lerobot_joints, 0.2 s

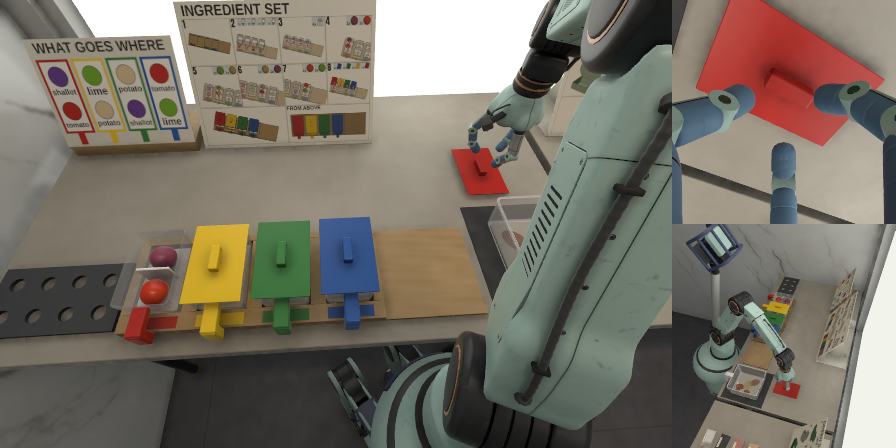R joints 50 15 100 10 58 -30, 301 -353 64, 0 0 -100, 91 -42 0, 44, tips 0 -30 146, 26 15 147, -26 15 146. Torso joints 180. Base. Head -29 57. Camera 39 177 528, 47 -26 -84, -48 -88 0
{"j1.pos": 49.7, "j2.pos": 15.1, "j3.pos": 100.1, "j4.pos": 9.9, "j5.pos": 58.1, "j6.pos": -29.7, "grip.pos": 31, "thumb_x.pos": 0.0, "thumb_y.pos": -29.5, "thumb_z.pos": 146.4, "index_x.pos": 26.0, "index_y.pos": 15.2, "index_z.pos": 146.6, "middle_x.pos": -26.2, "middle_y.pos": 14.9, "middle_z.pos": 146.0, "t1.pos": 180.0, "forward.pos": 0.0, "left.pos": 0.0, "turn_left.pos": 0.0, "pan.pos": -28.7, "tilt.pos": 57.4}

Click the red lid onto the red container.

{"j1.pos": 49.2, "j2.pos": 16.8, "j3.pos": 101.8, "j4.pos": 10.2, "j5.pos": 54.6, "j6.pos": -29.3, "grip.pos": 25, "thumb_x.pos": 0.0, "thumb_y.pos": -27.5, "thumb_z.pos": 146.4, "index_x.pos": 24.0, "index_y.pos": 13.2, "index_z.pos": 145.6, "middle_x.pos": -24.2, "middle_y.pos": 13.9, "middle_z.pos": 146.0, "t1.pos": 180.0, "forward.pos": 0.0, "left.pos": 0.0, "turn_left.pos": 0.0, "pan.pos": -28.7, "tilt.pos": 57.3}
